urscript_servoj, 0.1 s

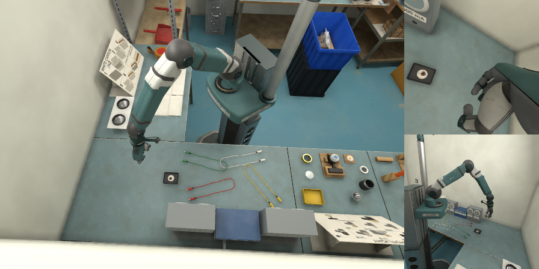R joints -6 44 98 26 -25, 581 52 267, -34 -29 -90, 79 43 -44, 12, tips 17 28 106, 17 66 108, 6 43 74. Torso joints 859. Base. Camera 563 559 1267, -25 -40 -88, -85 52 1
servoj([-0.1005, 0.7666, 1.7102, 0.4526, -0.4448])
rq_move(223)
set_thumb([0.017, 0.028, 0.106])
set_index([0.017, 0.066, 0.108])
set_middle([0.006, 0.043, 0.074])
set_torso([0.859])
set_base([0.000, 0.000, 0.0000])

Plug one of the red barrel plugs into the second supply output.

servoj([-0.1856, 0.8242, 1.7732, 0.2938, -0.5017])
rq_move(224)
set_thumb([0.017, 0.028, 0.107])
set_base([0.000, 0.000, 0.0005])
